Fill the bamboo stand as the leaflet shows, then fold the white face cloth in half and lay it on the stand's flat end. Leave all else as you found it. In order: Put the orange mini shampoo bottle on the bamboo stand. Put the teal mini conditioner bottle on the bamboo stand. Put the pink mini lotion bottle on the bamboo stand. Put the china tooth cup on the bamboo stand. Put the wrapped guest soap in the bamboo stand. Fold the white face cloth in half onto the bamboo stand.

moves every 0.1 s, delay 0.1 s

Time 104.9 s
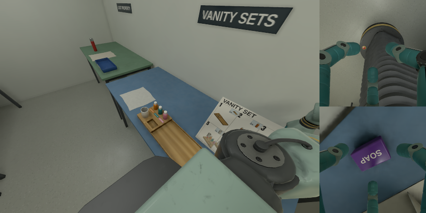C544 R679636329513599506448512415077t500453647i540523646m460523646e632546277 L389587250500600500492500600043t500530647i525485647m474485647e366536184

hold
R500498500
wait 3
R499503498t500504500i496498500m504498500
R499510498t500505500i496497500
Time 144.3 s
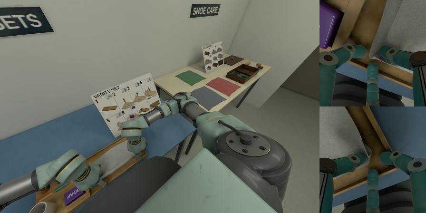C544 R472650311500600500593500463024t500480646i518510646m483510647e531587349 L428650276501600500485500599025t500520646i518490647m482490647e375576232

R502479498 L501479498
R502463500i499500500 L499462499
R502447504 L495448498
R505438510 L489437497
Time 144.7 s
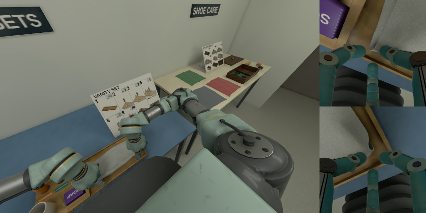C544 R472642311500600500593501463024t500480646i517510646m483510647e530583350 L428641276501600500485500599025t500520646i518490647m482490647e375573232

R508434516 L483435495
R511437520 L478437494
R512445521 L477445494
R510459517 L481459495
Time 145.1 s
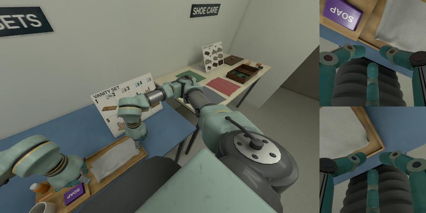C544 R474621316499600500593501463024t500480646i517510646m483510647e532568355 L423621275501600501485500599025t500520646i518490646m482490647e371559229

R507473512 L487473497
R504486506 L493485498
hold
hold
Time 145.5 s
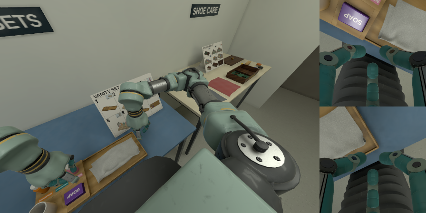C544 R477612320500600500593500463024t500480646i517510646m483510647e536560357 L418612274501600500485500599025t500520646i518490646m482490647e368551224

hold
hold
hold
hold
